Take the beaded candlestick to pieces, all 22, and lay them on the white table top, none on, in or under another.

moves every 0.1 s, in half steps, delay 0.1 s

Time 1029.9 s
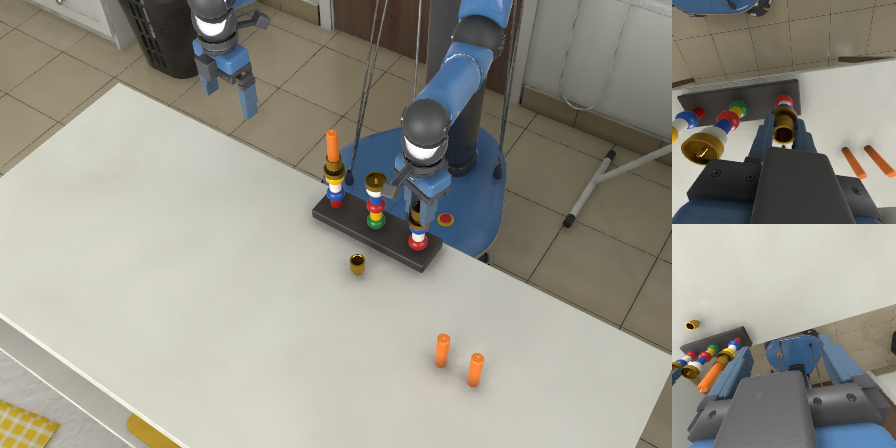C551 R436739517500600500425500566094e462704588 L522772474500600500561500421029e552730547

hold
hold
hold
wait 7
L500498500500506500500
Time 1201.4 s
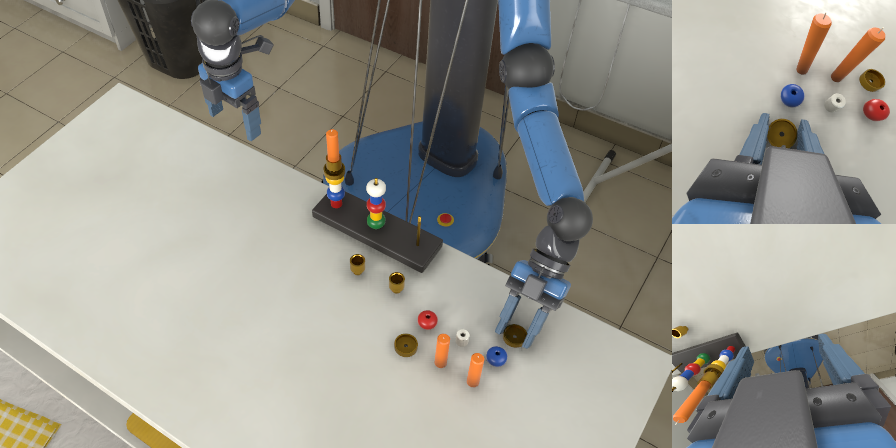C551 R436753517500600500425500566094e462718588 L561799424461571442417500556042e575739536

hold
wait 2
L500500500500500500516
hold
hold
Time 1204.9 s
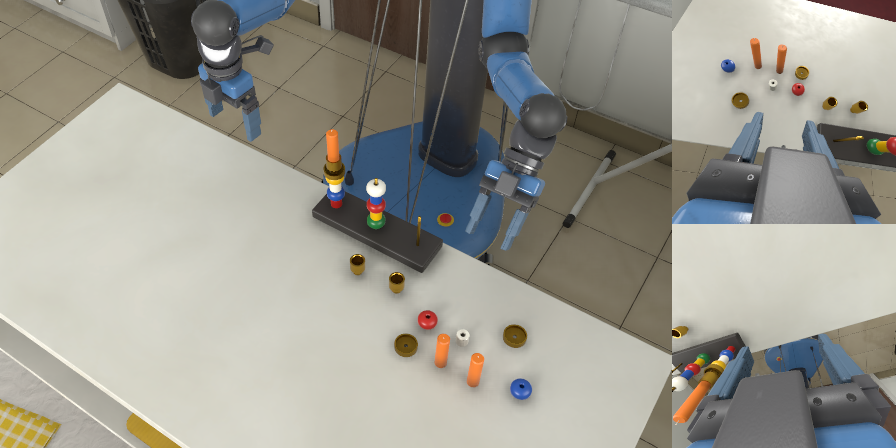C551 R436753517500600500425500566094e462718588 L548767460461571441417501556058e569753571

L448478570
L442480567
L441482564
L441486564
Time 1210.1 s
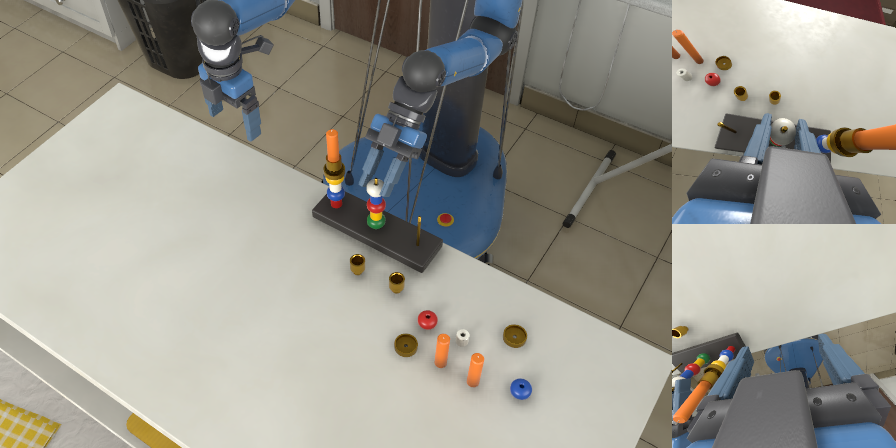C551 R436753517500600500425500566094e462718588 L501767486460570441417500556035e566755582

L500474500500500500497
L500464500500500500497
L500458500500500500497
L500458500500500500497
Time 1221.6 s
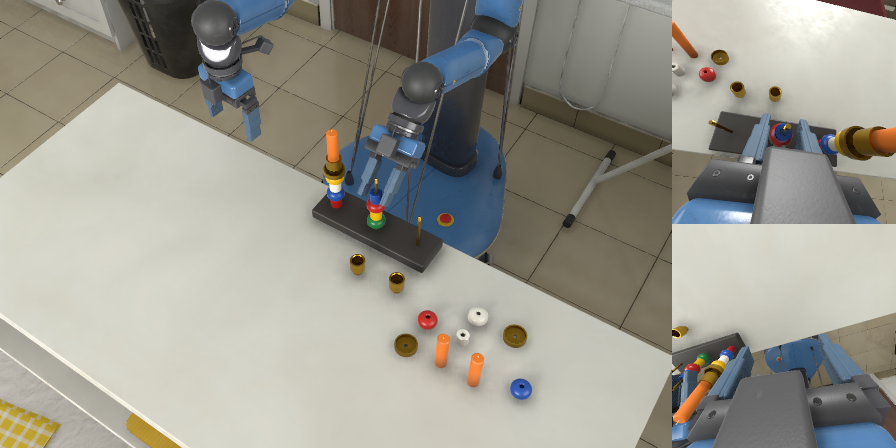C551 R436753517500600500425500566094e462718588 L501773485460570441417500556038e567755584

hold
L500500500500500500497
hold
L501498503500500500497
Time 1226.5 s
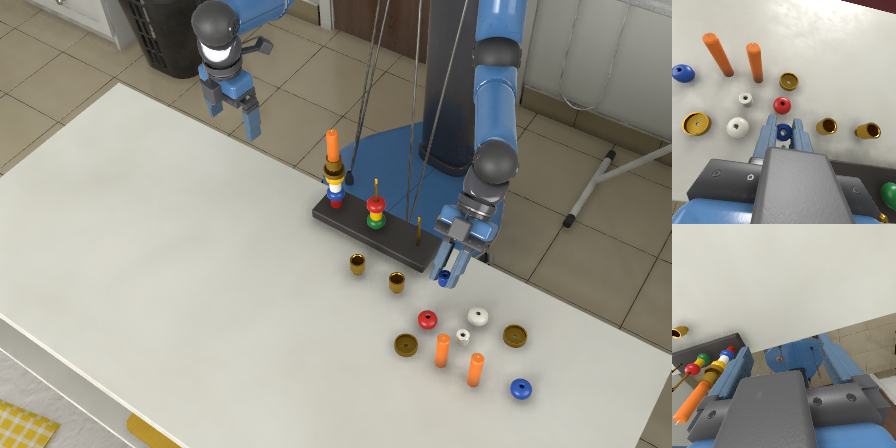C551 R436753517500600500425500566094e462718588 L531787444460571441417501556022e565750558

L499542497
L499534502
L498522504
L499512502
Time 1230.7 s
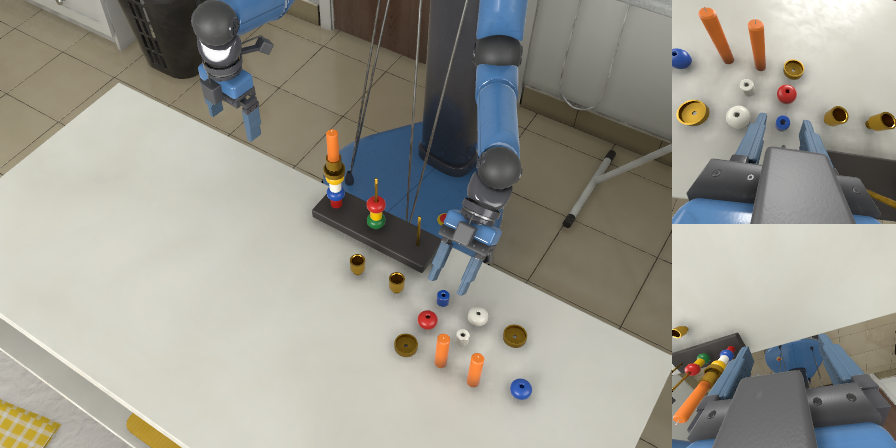C551 R436753517500600500425500566094e462718588 L534789448461570441417501556048e566752563

L506484510
hold
L500498500
L500498500
hold
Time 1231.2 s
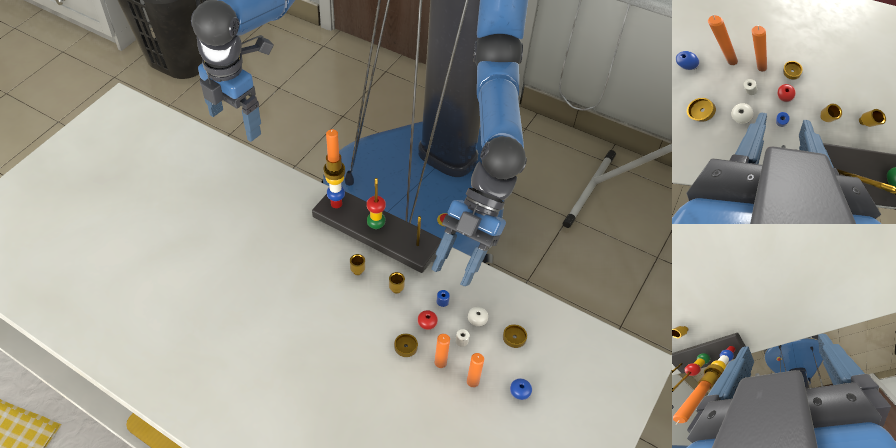C551 R436753517500600500425500566094e462718588 L535787450461570441417501556048e566752564

hold
hold
L503498506
L506492514
L513484527
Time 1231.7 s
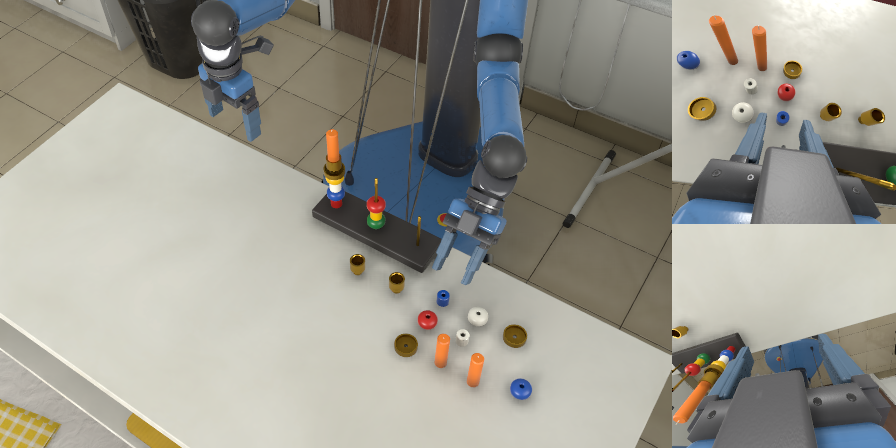C551 R436753517500600500425500566094e462718588 L536786451461570441417501556048e566752565

L519476542
L523466555
L525460565
L513460570
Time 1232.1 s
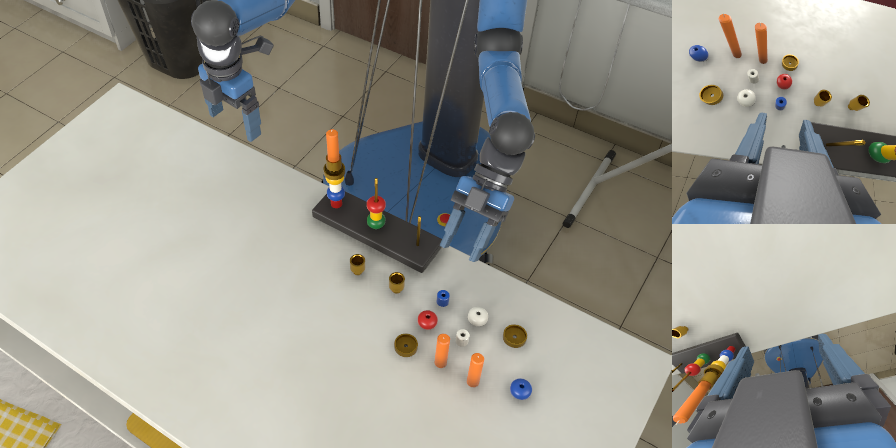C551 R436753517500600500425500566094e462718588 L541779463461570441417501556048e568754576

L491466572
L468476569
L449484563
L440490559
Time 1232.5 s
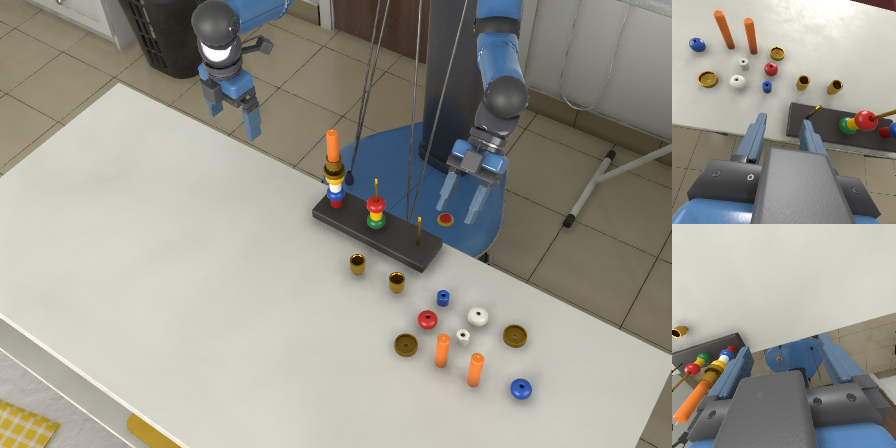C551 R436753517500600500425500566094e462718588 L535773478461570441417501556048e569755589

L439494556502500501503
L439498552
L437502546500502500508
L437504542
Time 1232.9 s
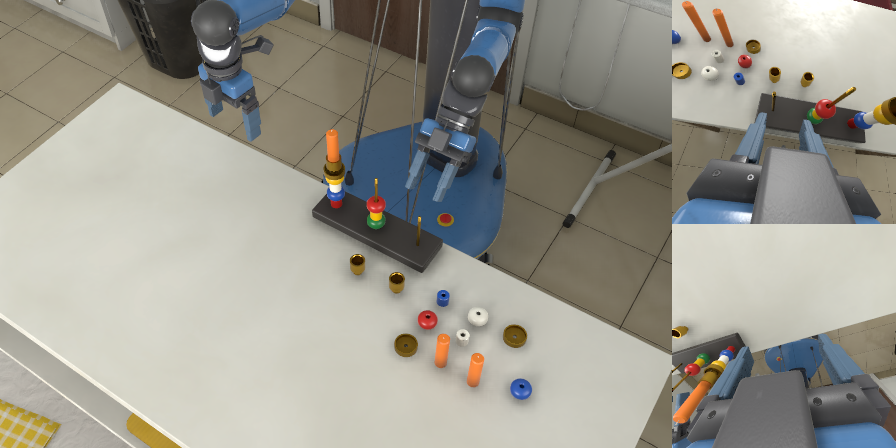C551 R436753517500600500425500566094e462718588 L521773490461571441417501556051e572754595

L437506537499500502507
L442510519
L452514502
L461516484502502501500
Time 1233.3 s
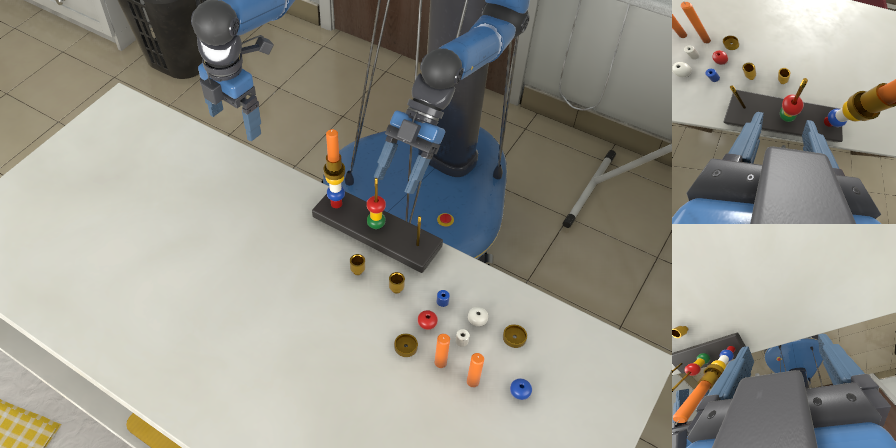C551 R436753517500600500425500566094e462718588 L508775494461570441417501556058e574754594

L471518473
L476518469
L477518470
L485512476
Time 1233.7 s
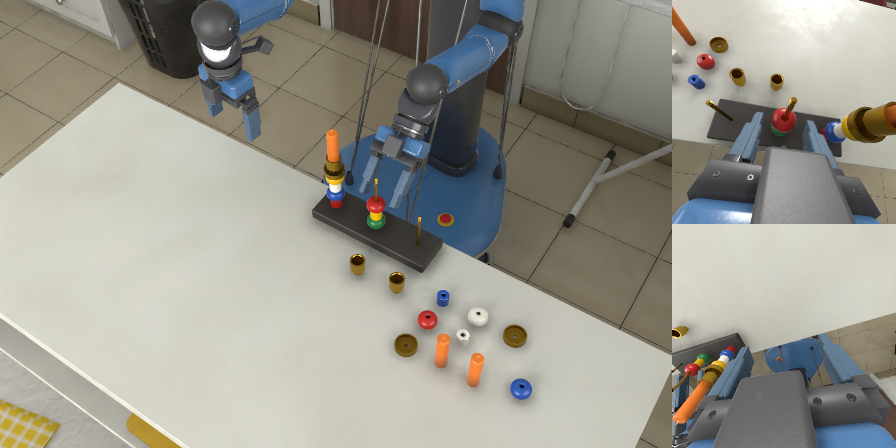C551 R436753517500600500425500566094e462718588 L502779488460571441417500556058e569755587

L492506485
L496502491
hold
hold
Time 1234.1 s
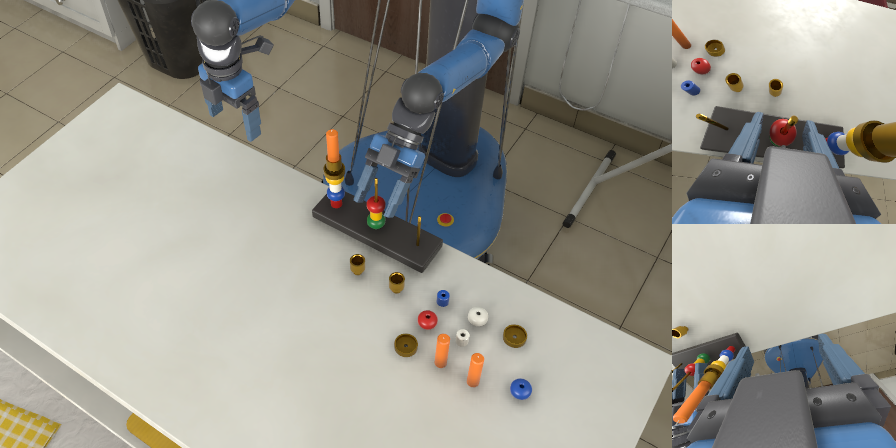C551 R436753517500600500425500566094e462718588 L501780485460571442417500556058e568755585

hold
L501498503500500500497
L501496503500500500497
hold
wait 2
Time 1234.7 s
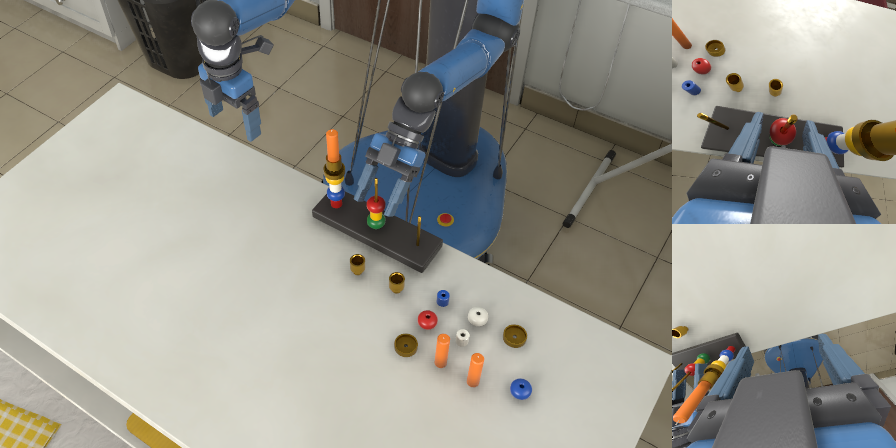C551 R436753517500600500425500566094e462718588 L501780486460571442417500556055e568755585

L500500500500500500497
hold
L500498500500500500497
hold
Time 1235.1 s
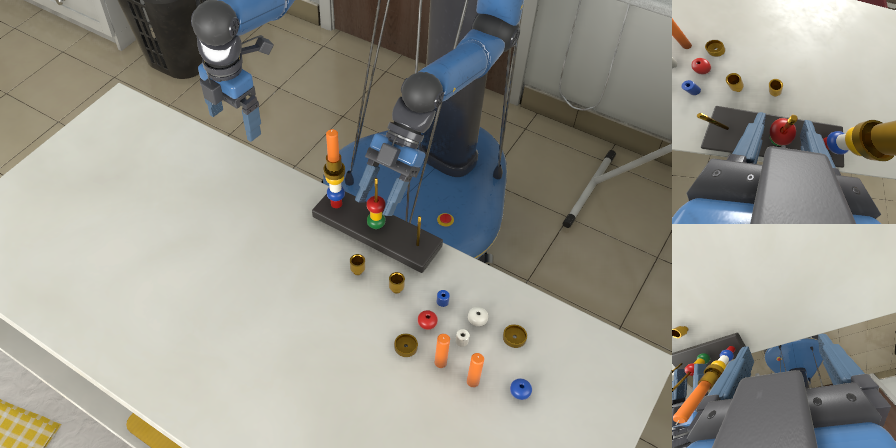C551 R436753517500600500425500566094e462718588 L501780486460571442417500556049e568755585

L500500500500500500497
hold
L500500500500500500497
hold
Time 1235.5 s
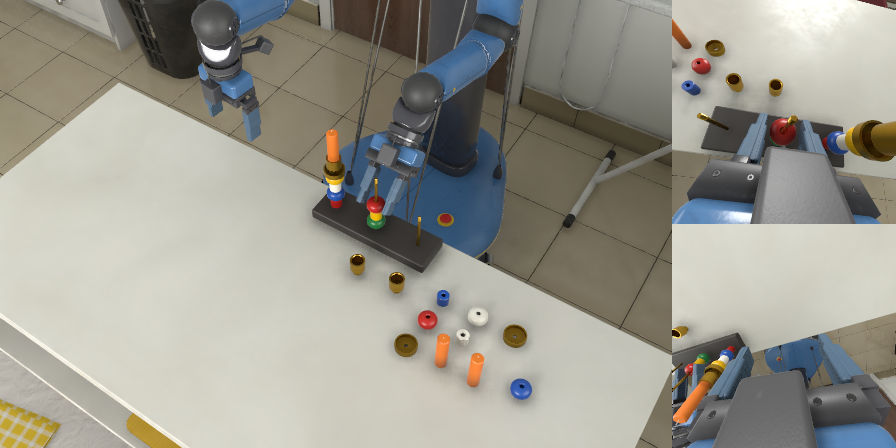C551 R436753517500600500425500566094e462718588 L501780486460571442417500556043e568755585

L502498501500500500497
hold
L500500500500500500497
L500500500
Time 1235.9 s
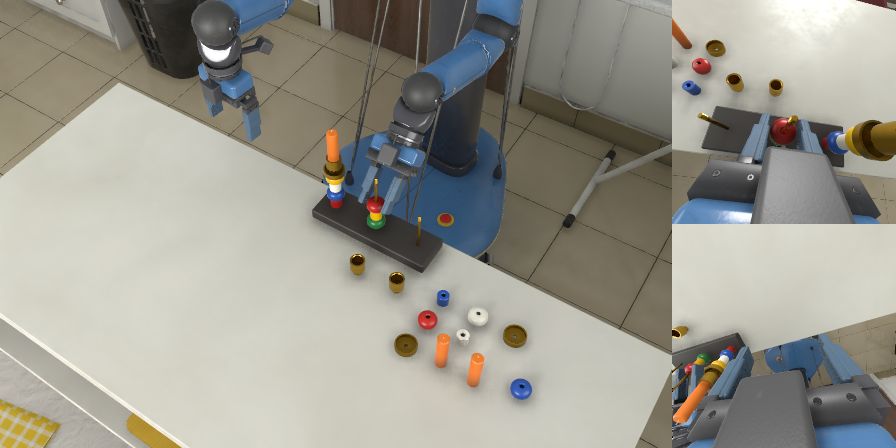C551 R436753517500600500425500566094e462718588 L501780486460571442417500556037e568755585

L500500500500500500497
hold
L500500500500500500497
hold
L500500500500500500497
L500500500500500500497
L500500500500500500497
L500500500500500500497
L500500500500500500497
L500498500500500500497
L500490500500500500497
L500478500500500500497
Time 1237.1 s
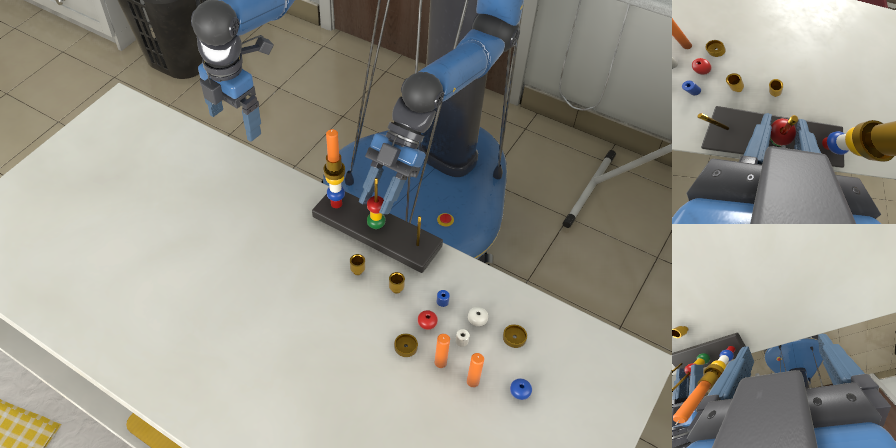C551 R436753517500600500425500566094e462718588 L501780486460571442417500556035e568755585

L501468503500500500497
L501460503500500500497
L501456503500500500497
L501456503
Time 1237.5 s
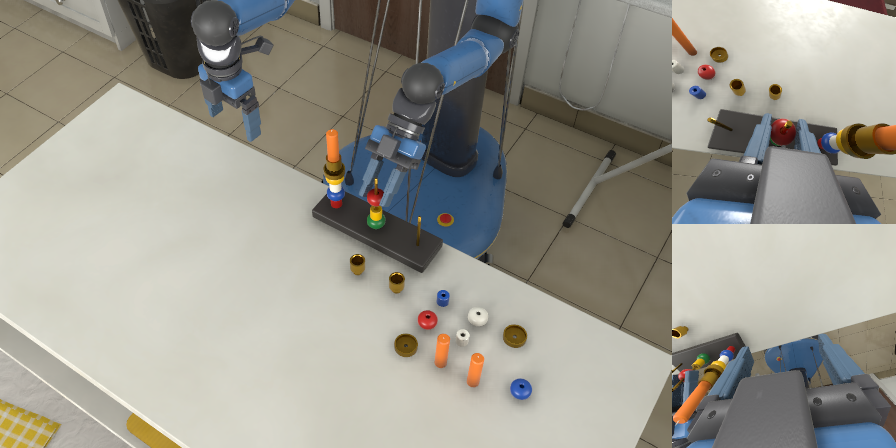C551 R436753517500600500425500566094e462718588 L501772486460571442417500556035e567755583

L499458502
L499456502500500500497
L497456501
L498458499
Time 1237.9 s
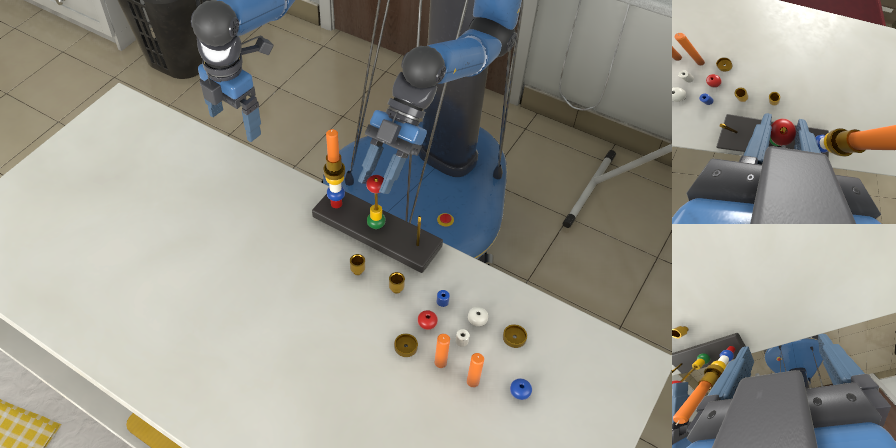C551 R436753517500600500425500566094e462718588 L501763486460571442417500556035e564754580

L499458497
L504458493
L520470483
L535482471500500500497
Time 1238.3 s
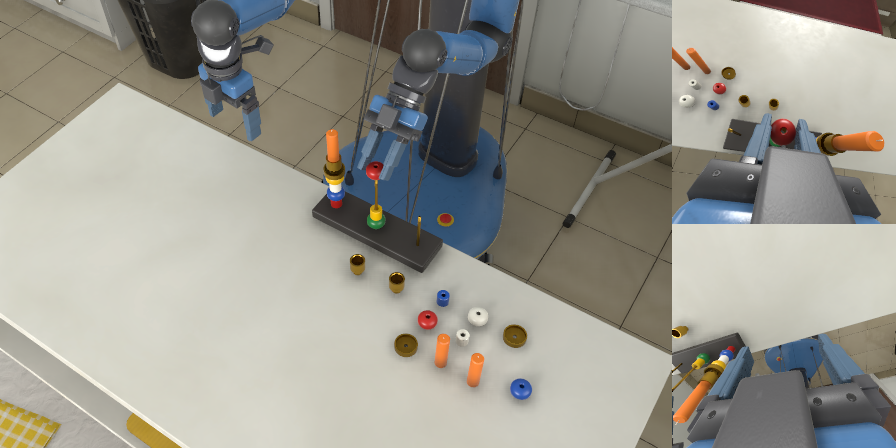C551 R436753517500600500425500566094e462718588 L502754485460571442418500557035e562754576

L553490460
L564496452
L568498448
L571500447498498499500
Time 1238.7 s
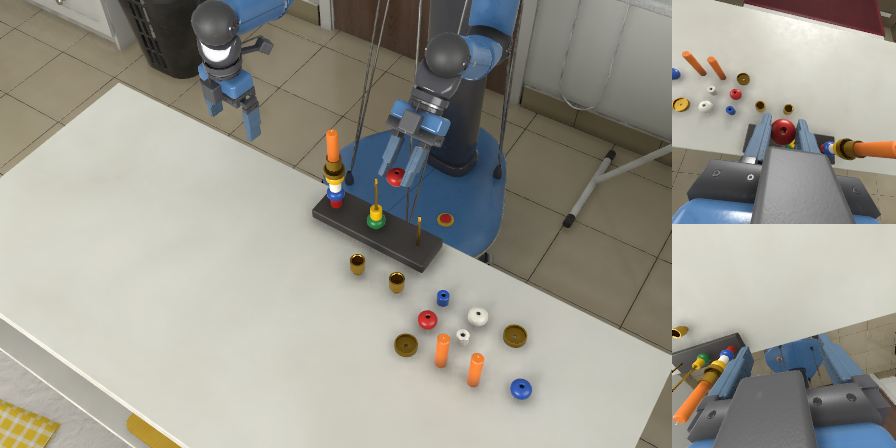C551 R436753517500600500425500566094e462718588 L514752475460571442418500557035e563753571

L572500445
L572498445
L571504447
L570514449
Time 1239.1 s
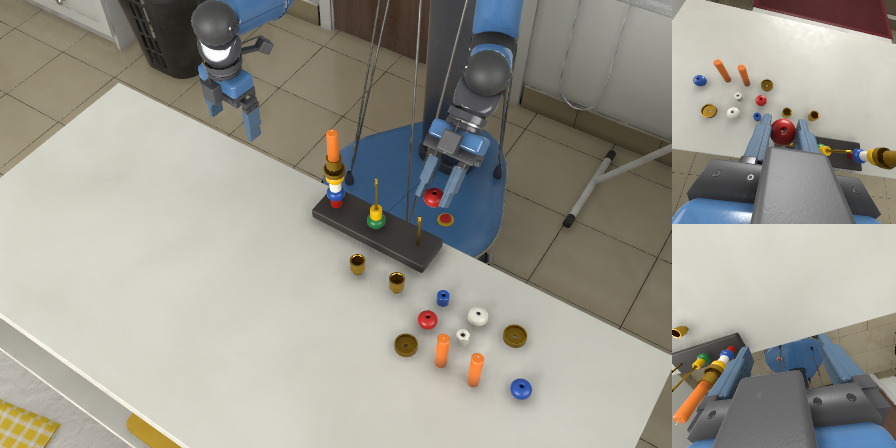C551 R436753517500600500425500566094e462718588 L532753461460571441417500556035e565752564

L566526451
L563536454
L558544458
L556552462
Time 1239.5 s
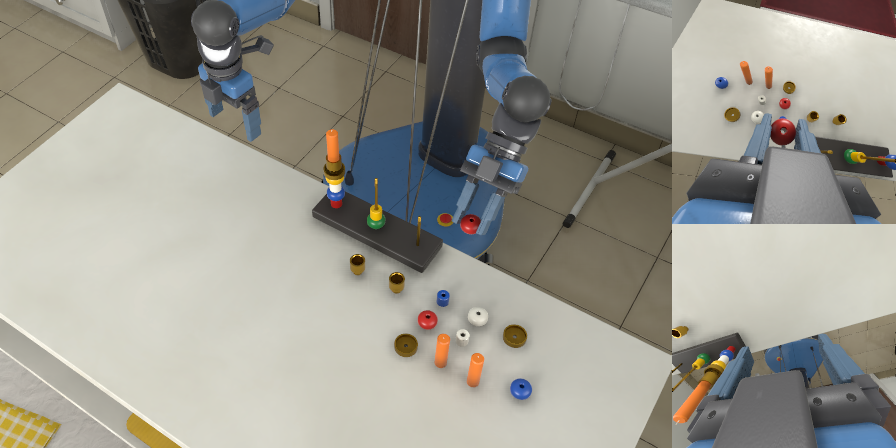C551 R436753517500600500425500566094e462718588 L544759452460571441417500556035e569751559

L555556464
L556558462500500500497
L555558464
L554556465
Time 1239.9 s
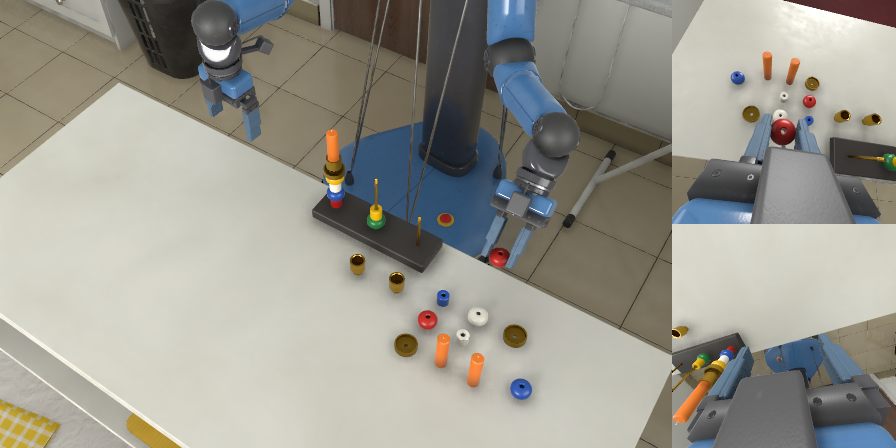C551 R436753517500600500425500566094e462718588 L557772443460571442418500557035e572749554

L548558469
L542556472
L531552480500498500497
L522546489500498500497
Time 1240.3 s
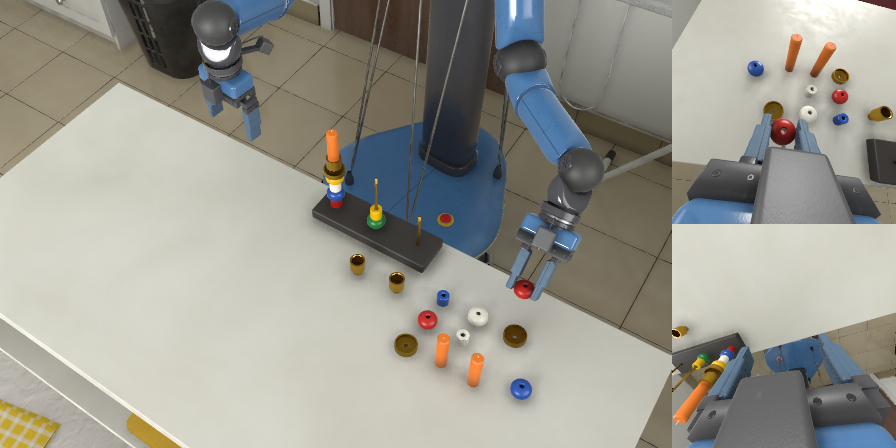C551 R436753517500600500425500566094e462718588 L567785436460571441417500556035e576746549

L511544497
L502544501498500499497
L498536504498500499497
L498524504501500498497
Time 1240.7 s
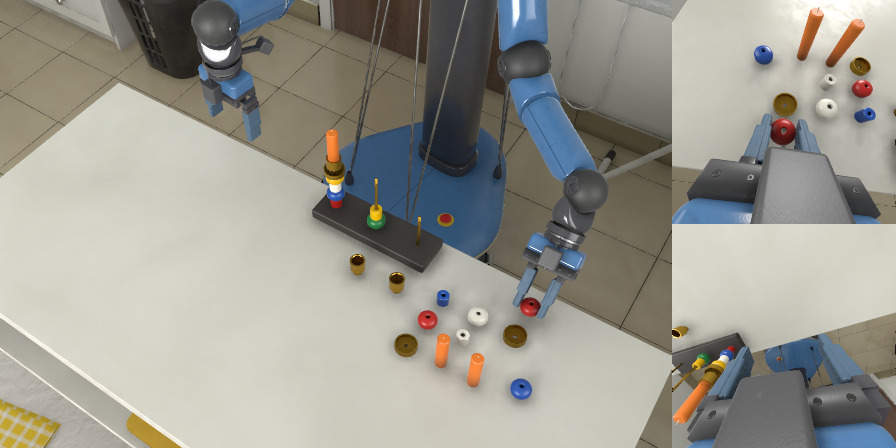C551 R436753517500600500425500566094e462718588 L569795435460570441417500556035e576746548

L497510501
hold
hold
hold
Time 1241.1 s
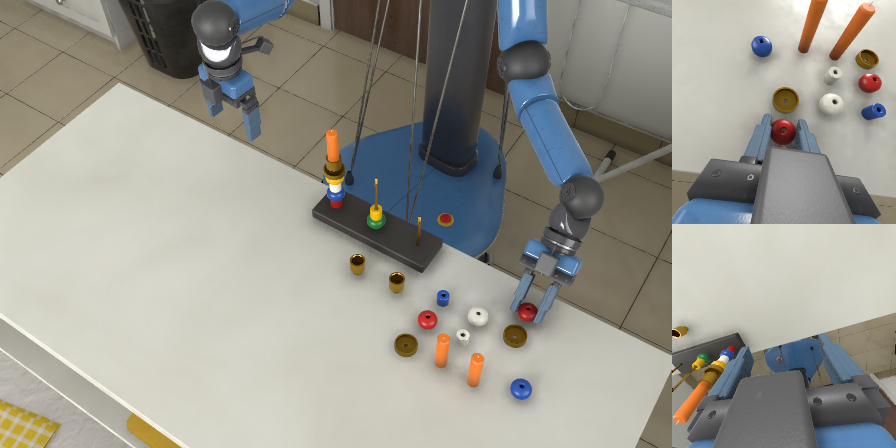C551 R436753517500600500425500566094e462718588 L568797435461571441417501556035e576746548

hold
L502502501
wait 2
L500500500
hold
L499500502
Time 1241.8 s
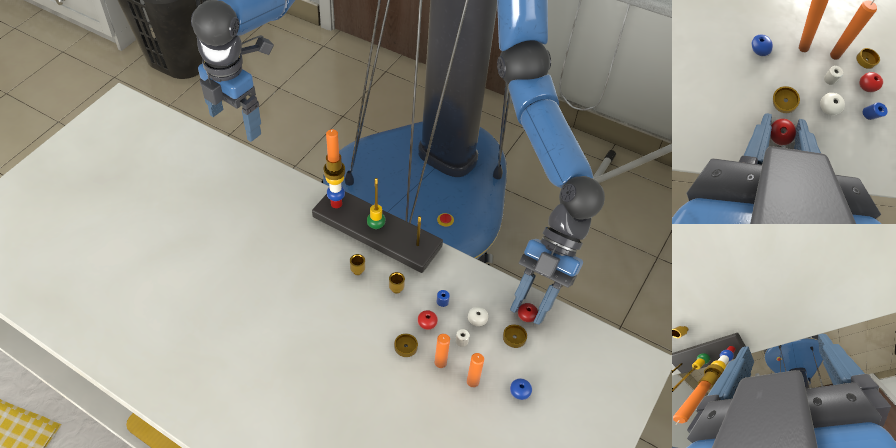C551 R436753517500600500425500566094e462718588 L568798435461571441417501556035e576746547

L499502502
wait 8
L500500500500500500519
hold
hold
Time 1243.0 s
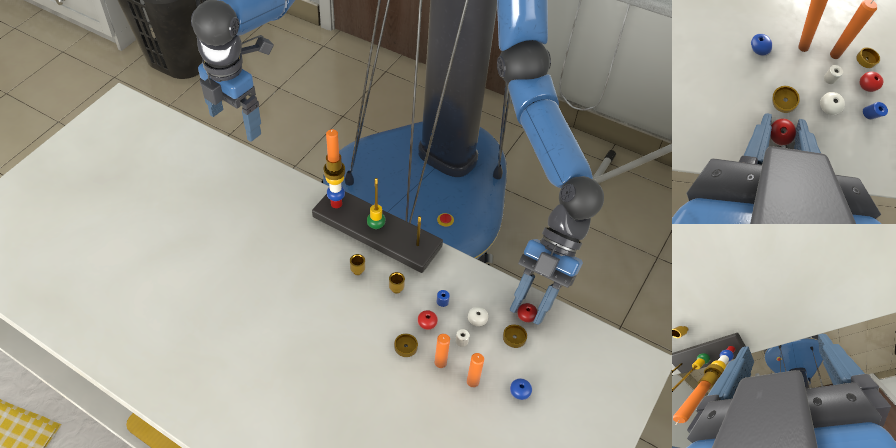C551 R436753517500600500425500566094e462718588 L568798435461571441417501556035e576746548

hold
hold
L500498500
hold
hold
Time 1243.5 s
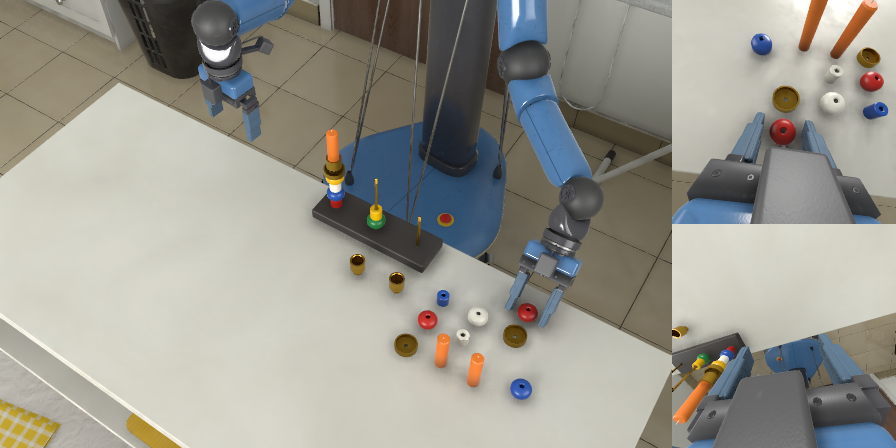C551 R436753517500600500425500566094e462718588 L568798435461571441417501556054e576746548

hold
L501492503
L503486508
L507476513
L511466517
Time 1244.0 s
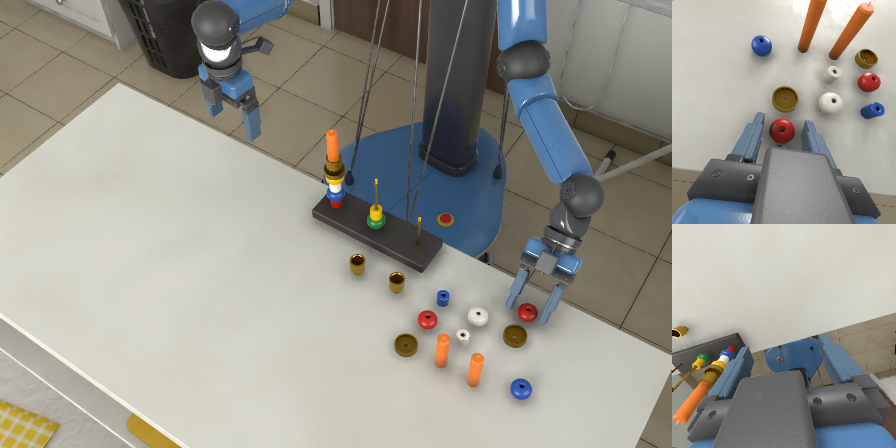C551 R436753517500600500425500566094e462718588 L569796437461571441417501556054e576747550

L512460520
L511462517
L508472511
L503484506
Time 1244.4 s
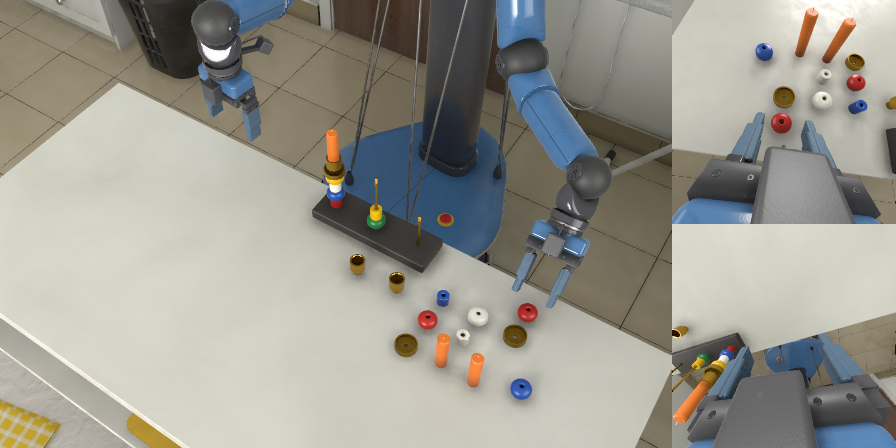C551 R436753517500600500425500566094e462718588 L571788440461571441417501556054e576748553

hold
L500498500
hold
hold
L495496506
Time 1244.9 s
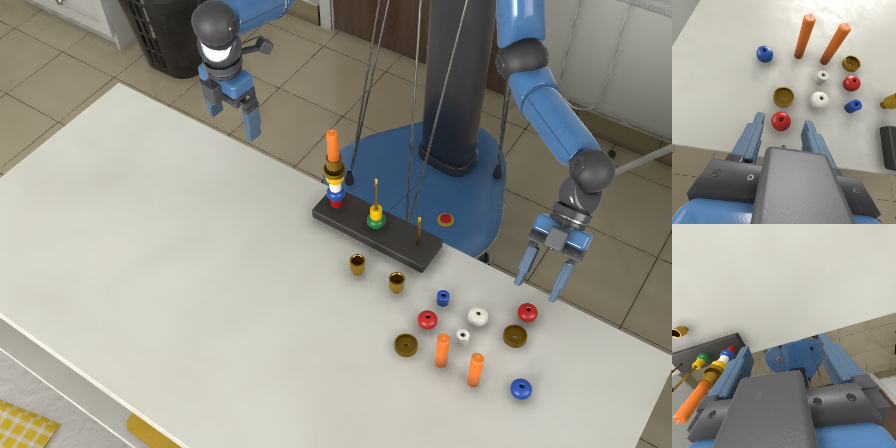C551 R436753517500600500425500566094e462718588 L572787441461571441417501556054e576748553

L489494517
L476488533
L463484544
L456480554
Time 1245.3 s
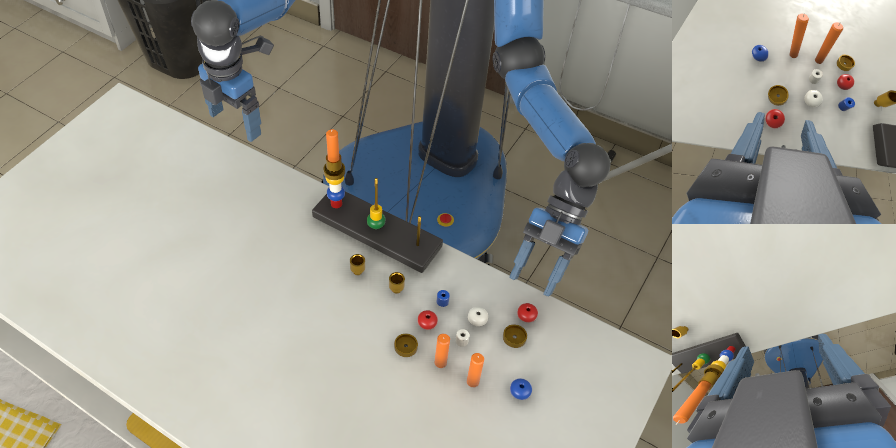C551 R436753517500600500425500566094e462718588 L568785446461571441417501556054e574751560

L451480562
L448482565
L444484563
L440486563
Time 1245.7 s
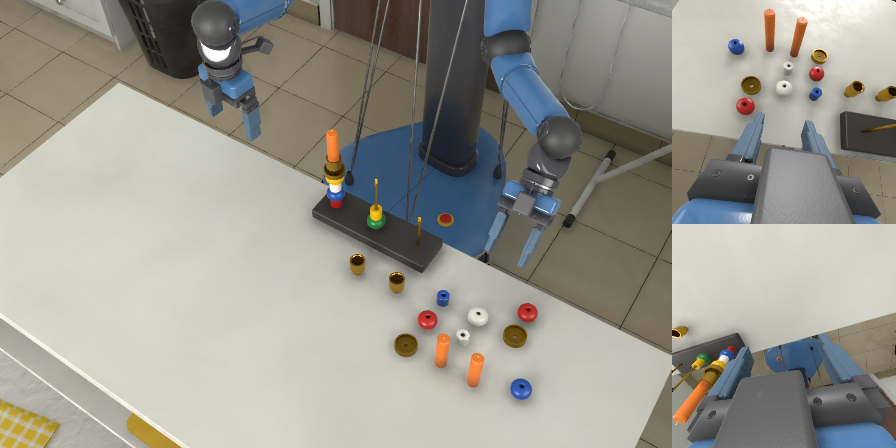C551 R436753517500600500425500566094e462718588 L557781460461571441417501556054e570754574

L438488562
L435490559
L434492556
L433494555
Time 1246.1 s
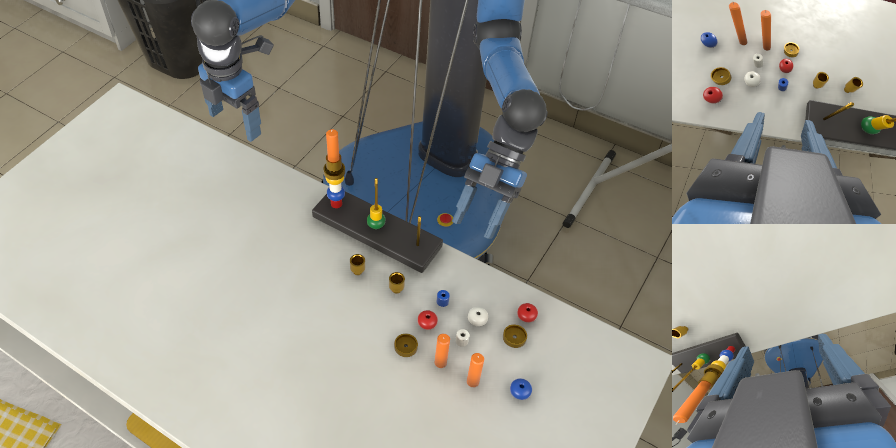C551 R436753517500600500425500566094e462718588 L542778473461571441417501556054e568755587

L429496553499502502503
L429498553
L429498553502500501497
L428502550502500501497
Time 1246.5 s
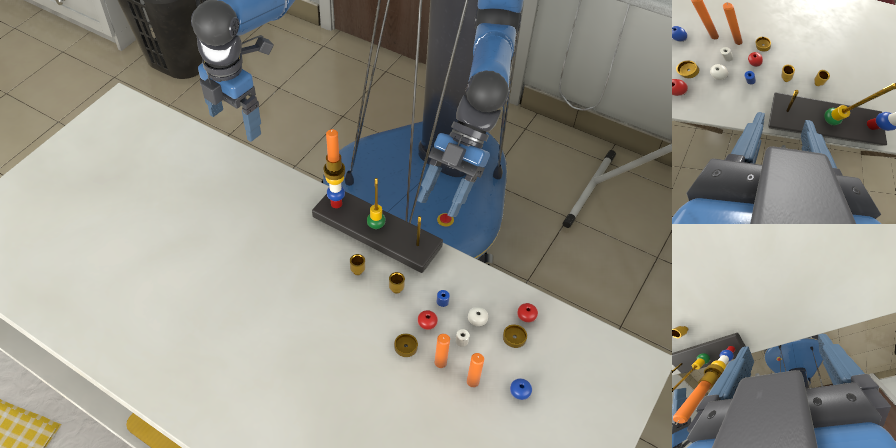C551 R436753517500600500425500566094e462718588 L527778486461571441417501556057e571754596

L429504544
L437508530499502502497
L443510510499502502497
L455516492500500500496
